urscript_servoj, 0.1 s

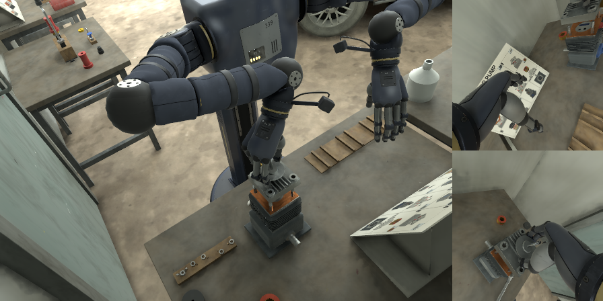R joints 112 37 -108 128 85 -110 152, 417 -201 268, -1 -1 -100, 40 -92 0, 32, tips 15 21 123, 23 73 125, 6 64 123, -10 43 56, -22 42 51. L joints 88 54 -86 132 64 -66 49, 440 108 252, 0 0 -100, -82 57 0, 96, tips 15 14 122, 21 -109 123, 4 -109 124, -13 -109 121, -28 -107 100. Torso joints 696. Base. Camera 830 -457 894, -63 25 -74, 52 84 -16
servoj([1.9511, 0.6520, -1.8786, 2.2365, 1.4864, -1.9198, 2.6585]) # right
rq_move(170) # right
set_thumb([0.015, 0.021, 0.123]) # right
set_index([0.023, 0.073, 0.125]) # right
set_middle([0.006, 0.064, 0.123]) # right
set_ring([-0.010, 0.043, 0.056]) # right
set_little([-0.022, 0.042, 0.051]) # right
servoj([1.5426, 0.9425, -1.4990, 2.3091, 1.1256, -1.1578, 0.8472]) # left
rq_move(0) # left
set_thumb([0.015, 0.014, 0.122]) # left
set_index([0.021, -0.109, 0.123]) # left
set_middle([0.004, -0.109, 0.124]) # left
set_ring([-0.013, -0.109, 0.121]) # left
set_little([-0.028, -0.107, 0.100]) # left
set_torso([0.696])
set_base([0.000, 0.000, 0.0000])

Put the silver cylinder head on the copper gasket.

servoj([1.9861, 0.6349, -1.9127, 2.2357, 1.5071, -1.8967, 2.6650]) # right
rq_move(209) # right
set_thumb([0.018, 0.047, 0.116]) # right
set_index([0.021, 0.055, 0.120]) # right
set_middle([0.007, 0.064, 0.125]) # right
set_ring([-0.011, 0.043, 0.055]) # right
servoj([1.5439, 0.9436, -1.4979, 2.3110, 1.1269, -1.1588, 0.8476]) # left
set_thumb([0.015, 0.015, 0.122]) # left
set_index([0.021, -0.108, 0.123]) # left
set_ring([-0.013, -0.110, 0.121]) # left
set_little([-0.028, -0.107, 0.099]) # left
set_base([0.000, 0.000, -0.0001])
